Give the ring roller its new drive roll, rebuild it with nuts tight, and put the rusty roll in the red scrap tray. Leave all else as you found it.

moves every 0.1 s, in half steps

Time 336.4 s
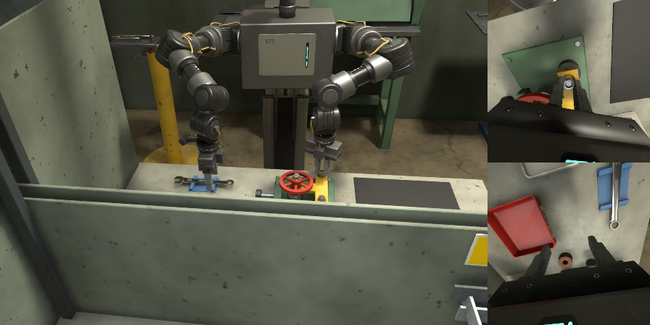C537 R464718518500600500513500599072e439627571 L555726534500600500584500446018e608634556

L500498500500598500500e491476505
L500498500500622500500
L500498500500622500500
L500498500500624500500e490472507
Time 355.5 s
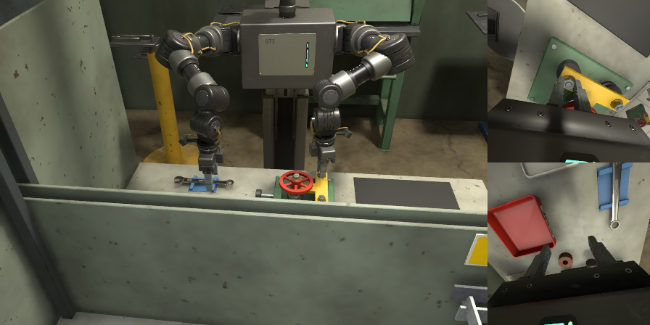C537 R464718517500600500513500599072e439627571 L555727534500600500502500400018e606630557

L501498503498622499500e490474507
L501500503498622499500
L501500503500622500500e483472508
L501500503500622500500
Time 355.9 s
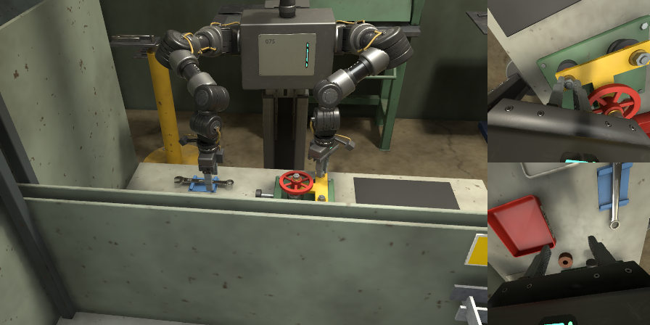C537 R464718517500600500513500599072e439627571 L555727534500600500426500433018e604625558

L501500503500622500500e497490503
L501500503500624500500
L501500503500624500500e501504498
L501500503500622500500
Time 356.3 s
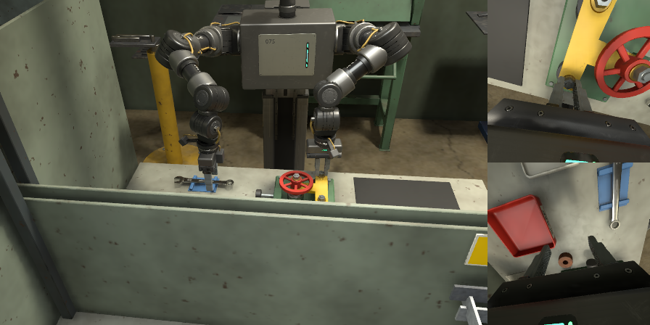C537 R464718517500600500513500599072e439627571 L555727534500600500401500513018e602624558

L501500503500622500500e503504499
L501500503500622500500e503504499
L501500503500622500500e503506499
L501500503500622500500
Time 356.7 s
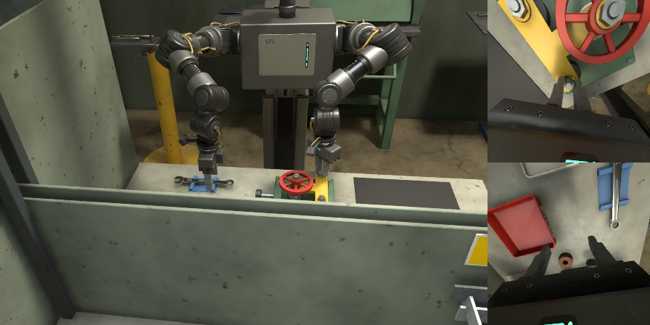C537 R464718517500600500513500599072e439627571 L555727534500600500446500584018e603624558

L501500503500622500500e498502499
L499500502500624500500e503502499
L500500500500622500500e503502499
L500500500500616500500
